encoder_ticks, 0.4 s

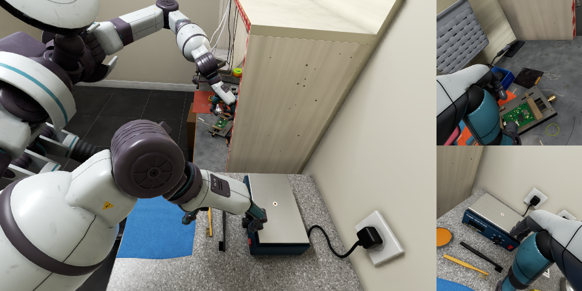R joints 64 81 -5 122 75 -83 32, 633 -458 225, 0 0 -100, 100 0 0, 119, tips 21 -14 152, 30 130 154, 6 130 155. L joints 142 58 -114 124 63 -47 50, 683 143 55, -1 -3 -100, -88 48 -1, 33, tips 24 -22 137, 24 -95 139, 9 -54 93. Torso joints 270. Camera 590 -657 647, 7 71 -70, 100 -3 8
2781,2970,1994,3434,2900,1105,2417,119,21,-14,152,30,130,154,6,130,155,3664,2705,752,3462,2769,1511,2619,33,24,-22,137,24,-95,139,9,-54,93,270

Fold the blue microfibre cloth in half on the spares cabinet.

2776,2967,1992,3435,2896,1106,2418,119,21,-14,152,30,130,154,6,130,155,3619,2712,799,3460,2768,1490,2604,32,24,-21,137,24,-95,139,9,-54,93,276
